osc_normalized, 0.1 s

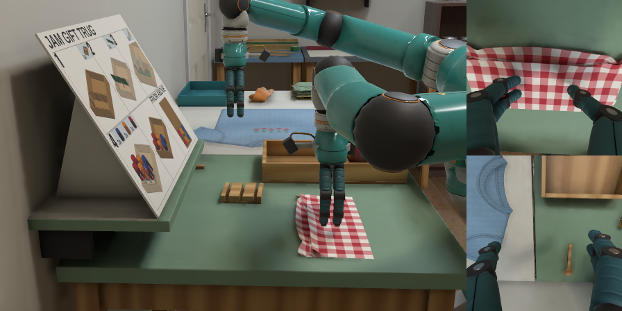R 591 -255 137, 1 -1 -100, -7 100 -1, 126, tips 0 -75 145, 12 73 147, -12 73 147. L 401 139 31, 1 1 -100, -1 -100 -1, 69, tips 0 44 146, 12 -43 147, -12 -43 147. Base. Camera 505 1112 427, 6 -95 -29, -100 -6 -1

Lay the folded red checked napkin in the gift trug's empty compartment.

[0.000, 0.000, 0.000, 0.000, 0.000, 0.000, -1.00, 0.000, 0.000, 0.000, 0.000, 0.000, 0.000, 0.000, 0.000, 0.000, -0.001, 0.000, -0.013, 0.002, 0.010, -0.007, -0.11, 0.000, 0.000, 0.000, 0.000, 0.000, 0.000, 0.000, 0.000, 0.000, 0.000, 0.000, 0.000]
